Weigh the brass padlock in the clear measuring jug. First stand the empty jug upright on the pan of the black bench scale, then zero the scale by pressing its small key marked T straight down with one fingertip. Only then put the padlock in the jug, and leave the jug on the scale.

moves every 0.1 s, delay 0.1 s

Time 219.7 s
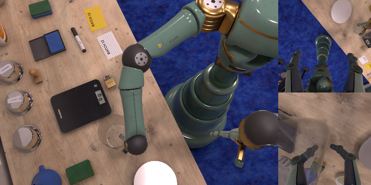C571 R486739281480597516576526440024t500482596i500517597e496670332 L554662271500600500407500536083t500550596i500451597e610647281

Rt500505500
Rt500505500i500495500
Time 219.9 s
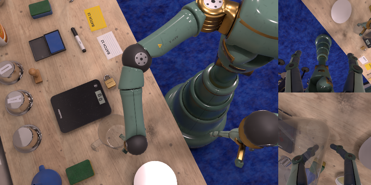C571 R486738281480597516576526440016t500486596i500513597e496670332 L554662271500600500407500536083t500550596i500451597e610647281

Rt500505500i500495500
Rt500505500i500495500
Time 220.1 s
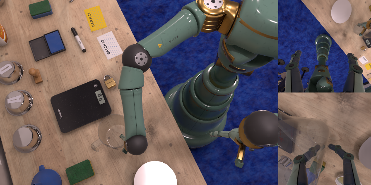C571 R486738281480597516576526440013t500487596i500512597e496670332 L554662271500600500407500536083t500550596i500451597e610647281

Rt500505500i500495500
Rt500505500i500495500
